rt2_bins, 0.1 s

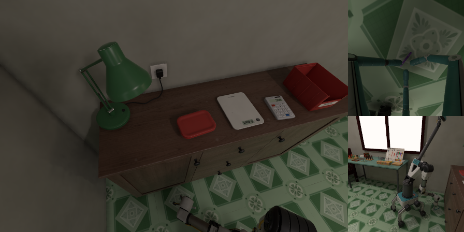R 468 -196 10, 0 0 -100, -19 -98 0, 23, tips 0 -18 168, 15 9 168, -15 9 167. Base. Head -63 54. Camera 500 -69 1442, 26 -52 -82, -89 -45 0

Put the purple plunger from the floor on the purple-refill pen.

0 129 127 128 128 127 127 222 128 128 128 128 128 128 128 128 128 128 128 128 128 128
